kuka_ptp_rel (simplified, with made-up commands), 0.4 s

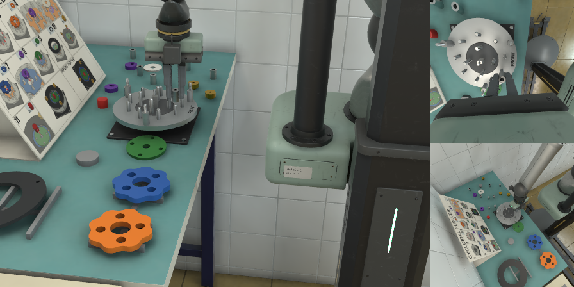R joints -67 25 18 122 -13 35 90, 95 419 93, 0 0 -100, 8 -100 0, 14. Torso joints 532. Camera -1028 182 614, 86 12 -49, 14 -99 1

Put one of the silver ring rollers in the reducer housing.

PTP_REL {A1 -0.64, A2 0.24, A3 -0.36, A4 0.31, A5 -0.75, A6 -0.89, A7 0.48}
GRIP(0.0)
